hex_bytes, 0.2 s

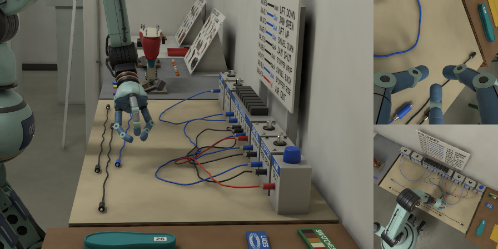R -118 465 1517, 20 67 -71, -79 -32 -53, 22, tips 0 -19 147, 16 10 147, -16 10 147. Base. Camera 1344, 1 28 96, 100 -2 0

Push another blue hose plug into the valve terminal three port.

60F8227D674A73589AD86800800800800800800800800800800800800
